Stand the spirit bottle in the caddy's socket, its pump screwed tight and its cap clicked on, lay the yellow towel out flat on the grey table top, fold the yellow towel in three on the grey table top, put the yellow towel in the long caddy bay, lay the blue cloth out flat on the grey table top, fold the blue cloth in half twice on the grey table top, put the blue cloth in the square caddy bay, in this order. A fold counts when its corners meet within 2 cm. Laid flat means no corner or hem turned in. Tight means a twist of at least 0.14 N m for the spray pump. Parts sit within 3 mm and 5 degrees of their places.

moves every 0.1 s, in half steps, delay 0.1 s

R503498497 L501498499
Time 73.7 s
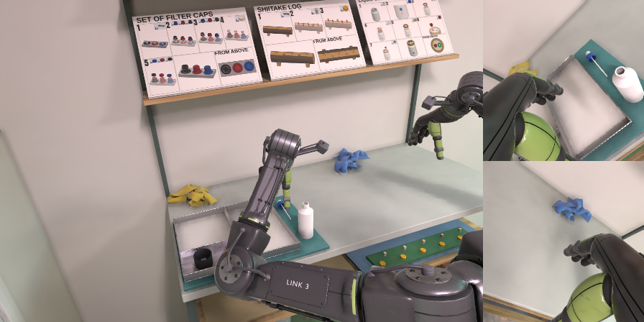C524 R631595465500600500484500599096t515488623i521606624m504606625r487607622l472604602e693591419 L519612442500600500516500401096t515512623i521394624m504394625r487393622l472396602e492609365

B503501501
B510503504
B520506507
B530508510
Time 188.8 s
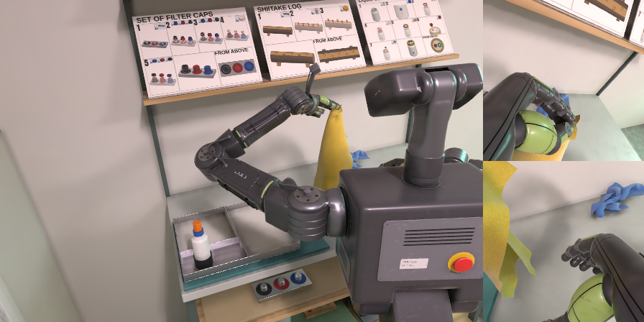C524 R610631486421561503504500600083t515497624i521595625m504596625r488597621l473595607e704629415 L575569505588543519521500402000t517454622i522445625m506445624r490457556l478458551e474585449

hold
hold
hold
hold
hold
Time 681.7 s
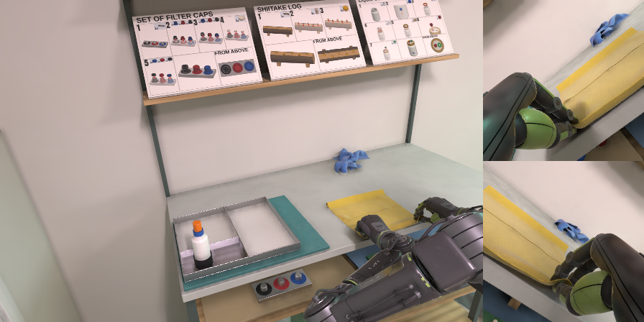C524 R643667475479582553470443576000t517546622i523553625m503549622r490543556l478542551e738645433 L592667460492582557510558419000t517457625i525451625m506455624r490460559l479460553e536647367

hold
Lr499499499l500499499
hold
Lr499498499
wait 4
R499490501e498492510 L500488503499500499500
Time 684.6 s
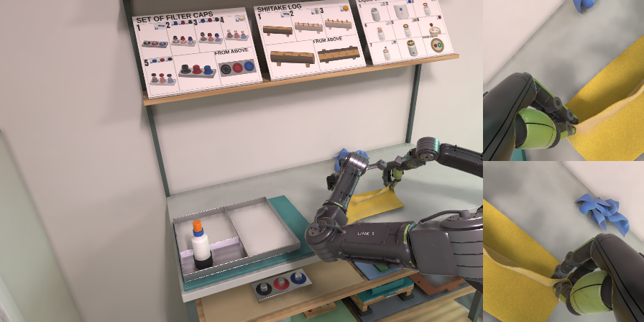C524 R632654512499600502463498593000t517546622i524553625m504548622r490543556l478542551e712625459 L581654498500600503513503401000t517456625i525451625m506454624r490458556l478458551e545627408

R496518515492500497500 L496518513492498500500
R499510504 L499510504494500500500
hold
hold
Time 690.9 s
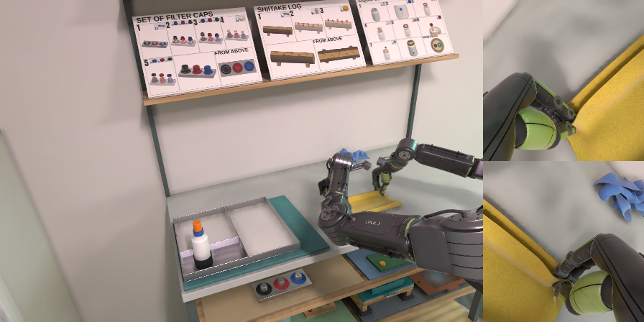C524 R629665522505599487464514592000t519546622i524555625m506550623r490542557l479541553e698623461 L578665508501599487513487402000t517456624i526449626m506453624r490458559l478458552e555624419

R498480507501500501500t496476503i499514500m500520503 L497480508t498519500i498485499m501480502
R498480507t498485501i500510500m500512501l500499503 L497478508503502500500t499515500i499486499m500486500r500500502
R501488504503500500500t499493500i500506500m500506500 Lt500511500i499491499m500490500r500500502l500500502
R500494500 L499494499r500500502
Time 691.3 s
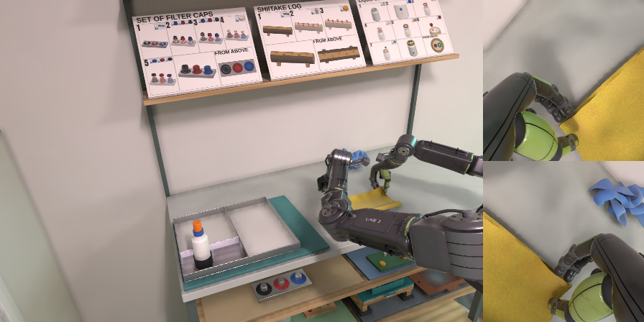C524 R629661524505599488463513592029t515525624i524568625m506569625r490540566l479539559e697621462 L577662511501599488513488402025t515473624i524433625m506433625r490460563l479461559e556622420

Rm500499500 Lr500500502
Lm500501500r500500502
Lt500499500
R501494499501500501500 L501496499
R500480500507500504500 L501480501507500502500
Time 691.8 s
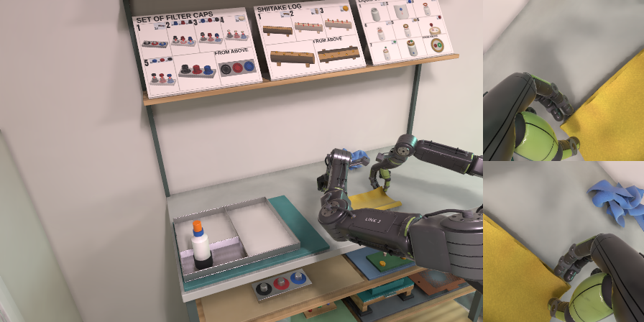C524 R628661524505599489463512592028t514525624i524568625m506568625r490540566l479539560e697621462 L577662511501599488513488402028t515475624i524432625m506432625r490459566l479461560e556621420

R500464503514500506500t501499500m500501500e515490504 L501464501516500502500t500499500
R500456500518500507500t501506499i499497499m500497499l500500499 L500456497521500502500t500494499i500502500m500502500r500500499l500500499
R502454493522500509500t500503500i500497500m500496500l500501500 L502458490525500503500t500497500i500503500m500503500r500501500l501500500
R504458485524500510500t500505500i500498500m500498500l500500499 L504456485525500503500t501492498i499503499m500504499r500500499l500500499
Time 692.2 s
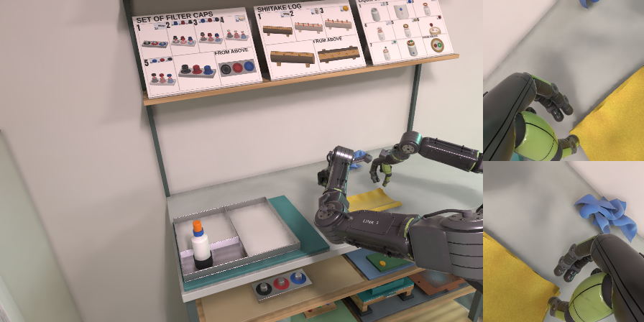C524 R628654525500600500463500593024t515528623i523567625m506567624r490540566l479539559e701620462 L577655511500600500513500401023t515471624i524433625m506433625r490460566l478461559e553622418

R507460482522500509500t501515496i499493498m500493498r500500498l500500498 L506460480524500502500t500501500i500502500m500501500r500500501l500500501
R506476486514500506500t500503500i500498500m500498500r500500501l500499500 L504474485516500502500t500494499i500503500m500503499r500500499l500500499
Rt501510497i499494499m500494498r500500498l500500499 Lt501489497i500506499m500505498r500500497l501500497
R499498499t499491503i501503502m500503502r500500501l500500502 Lt500503501i500499501m500499501r500500501l501500500
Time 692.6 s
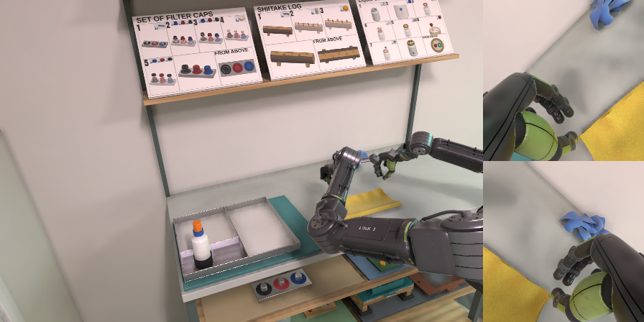C524 R629648523495599513464486592011t515536622i523562624m506562624r490540565l479539558e708622461 L578648509498599514513514402015t515467623i524437625m506437624r490460565l479461559e547624412

Li500497501r500500502l500500501
Ri501504501 Lt499509502r500500502
Li500499500m500499500
R501496496
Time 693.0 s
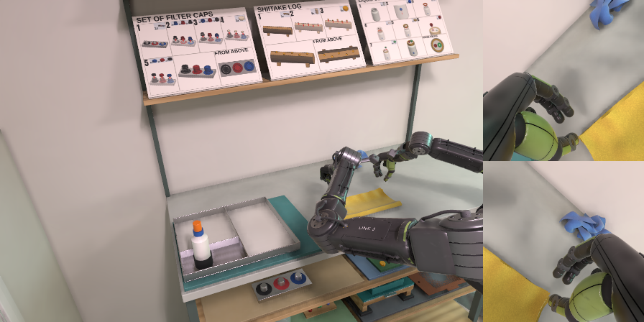C524 R629648523495599513464486592020t515529625i524564626m506564625r490540566l479539560e708622461 L577649509498599514513514402021t515471624i524435626m506435626r490460566l479461559e547624412

L501496499
L501496499
hold
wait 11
R502510493499500499500t501505499i500498499m500498499 L503510492499500499500t500497499i500502499m500501499
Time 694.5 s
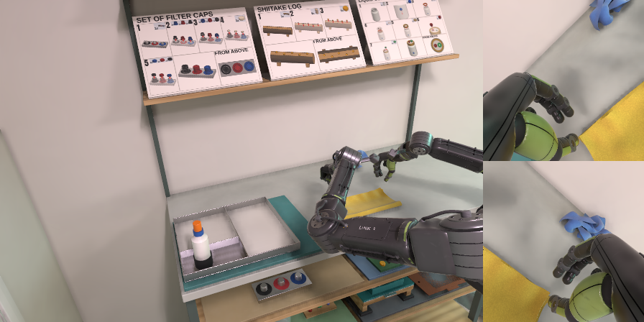C524 R629648523495599513464486592021t515529625i524565625m506564626r490540566l479539560e708622461 L578648509498599514513514402021t515471624i523435626m506435625r490460566l479461559e547624413

R504524487496500499500t501511497i499495499m500495498r500500499l500500498 L506522486497500500500t501489497i499506498m500505498r500500498l500499499e497506494
R506538483496500499500t500506500i500496500m500495500r500500501l501500500 L507536482494500500500t500496500i500505500m500504500r500499500l500500501
R507544482496500499500i500497501 L506540480494500500500i500502501r500500501l500500501
R506546483494500497500t500500501i500497501m500497501r500500501l500500501 L506548480494500500500t499502502i501502501m500502501r500500501
